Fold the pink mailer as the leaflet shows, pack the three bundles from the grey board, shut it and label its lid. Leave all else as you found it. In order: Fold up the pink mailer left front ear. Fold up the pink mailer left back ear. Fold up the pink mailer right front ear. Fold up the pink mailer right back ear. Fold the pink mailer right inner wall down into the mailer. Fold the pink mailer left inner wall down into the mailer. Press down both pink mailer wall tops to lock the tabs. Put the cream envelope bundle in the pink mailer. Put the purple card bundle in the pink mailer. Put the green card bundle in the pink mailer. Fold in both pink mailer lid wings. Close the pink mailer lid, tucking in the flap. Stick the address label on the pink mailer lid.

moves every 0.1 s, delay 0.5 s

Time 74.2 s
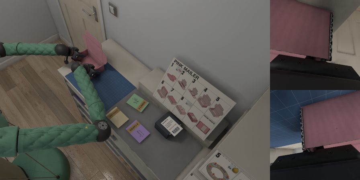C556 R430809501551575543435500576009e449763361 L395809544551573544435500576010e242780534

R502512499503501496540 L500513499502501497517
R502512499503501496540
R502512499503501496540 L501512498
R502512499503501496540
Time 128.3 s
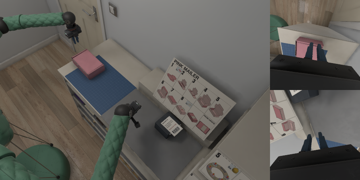C556 R508770394538576552439563452024e437721246 L386779549500600500576500565014e260737549

R527501477499502495500
R516500485500501496500
R507499493
hold
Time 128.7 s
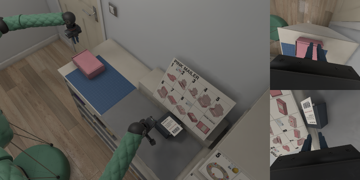C556 R531773373551570550446571456024e432718239 L386779549500600500576500566014e260737549

hold
hold
hold
hold
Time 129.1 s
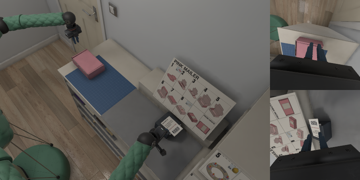C556 R541774363557566549450575456024e431718238 L386779549500600500576500565014e260737549

R497497501
R496497502
hold
hold
hold
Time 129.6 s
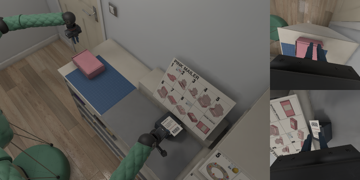C556 R542774363557566549450575457024e431718238 L386779549500600500576500565014e260737549

R502505500504501495500
R505511499508501490500
R505512499509500490500
R503509499508500492500
R502507499506500492500
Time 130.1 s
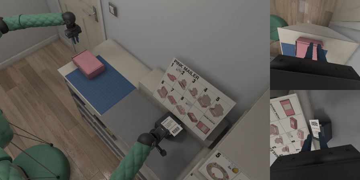C556 R541774364557566549450575457024e431718238 L386779549500600500576500565014e260737549

R502507498506500492500
R502507499507500493500
R502508499506500493500
R503507500506500493500
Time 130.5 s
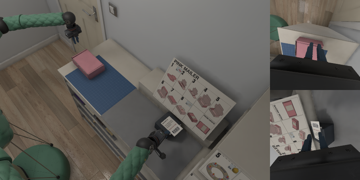C556 R543778364564555554458583464024e430718237 L386779549500600500576500565014e260737549

R503507501506500493500
R503507501505500493500
R503506500505500493500
R502506500506500493500
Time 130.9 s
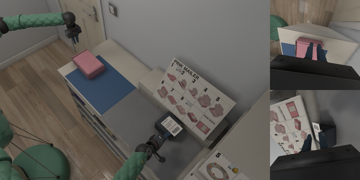C556 R545782363569542559468591473024e429720237 L386779549500600500576500565014e260737549

R503507500506501493500e501528507
R510506507507500493500e503542515
R520504517508500491500e502564524
R521507516506501493500e501566527
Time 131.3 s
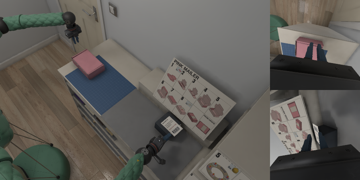C556 R547786364573529562479596481024e429727238 L386779549500600500576500566014e260737549

R516506513504500495500e500551524
R509501508e501532518
R502497502e501516511
Re502510508
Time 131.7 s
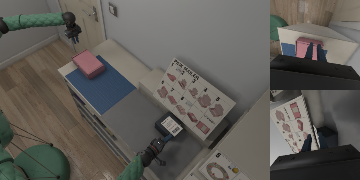C556 R550789365575517564487599489024e429736240 L386779549500600500576500566014e260737549

hold
R498498500500500500476
hold
hold
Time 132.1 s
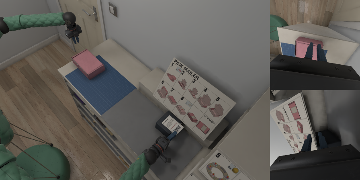C556 R558792371576507565495600496024e429755247 L387779549500600500576500565014e260737549

hold
hold
hold
hold
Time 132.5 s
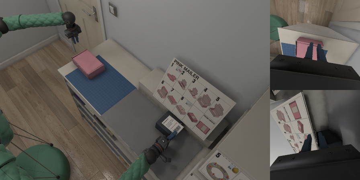C556 R558792371576506565495600496024e429756247 L386778549500600500576500566014e260737549

hold
hold
R500487497497500497500
R503472493494500494500
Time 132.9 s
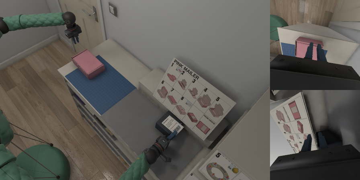C556 R558792371576507565495600496024e429756247 L386779549500600500576500565014e260737549

R506460490492501493500
R505461493491500493500
R493468505492496496500
R474482522494492500500
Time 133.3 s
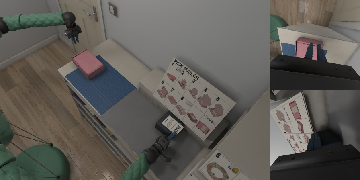C556 R558792371576506565496600495000e429754247 L386779549500600500576500565014e260737549

R463487532495490502500
R460489534495489503500
R461490533496489503500
R460490533497489503500
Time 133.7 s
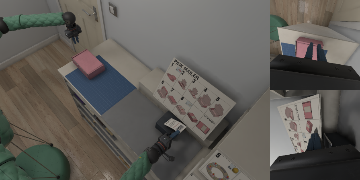C556 R560777368576507564506598483000e432740244 L386779549500600500576500565014e260737549

R462491532498489503500
R466492530498490503500
R467493530499490502500
R468492530499490502500
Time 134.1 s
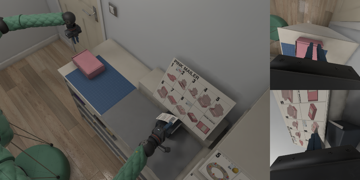C556 R545772382566515574505597476000e433731244 L386779550500600500576500566014e260737549

R461494535500488503500
R450491546500485504500
R442493553501482504500
R437490559502480504500
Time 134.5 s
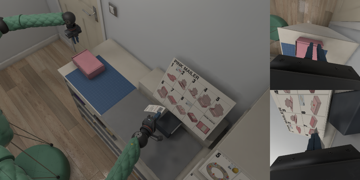C556 R530769396553520582505596474000e436727246 L386779549500600500576500565014e260737549

R439495558501481503500
R442496557502481503500
R441498558503481503500
R441500558503480502500e520523551
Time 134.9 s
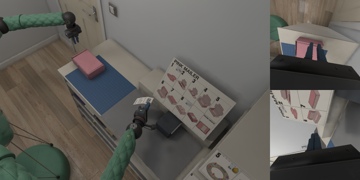C556 R513766413536521591506597475000e441725252 L386779549500600500576500566014e260737549

R446502554503481502500e518523554
R446503555503481502500e517523559
R446504556503482501500e514526562
R448505555504483500500e511526565
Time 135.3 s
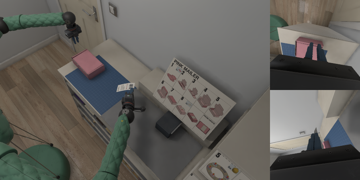C556 R490765436511520597507598479000e447727263 L386779550500600500576500565014e260737549

R448507555504483499500
R448508557503483498500
R450509557502484498500
R451510555502486497500
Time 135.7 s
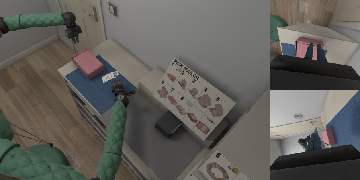C556 R465766461481515597509599486000e455736285 L386779549500600500576500565014e260737549

R453511552503487496500
R461512545503489496500
R472510534502493496500
R481506524501496497500e492505539
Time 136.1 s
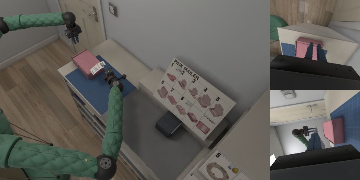C556 R441770490453511588513599495000e459747320 L386779550500600500576500565014e260737549

R490503513501498499500
R496500503500499500500
hold
hold
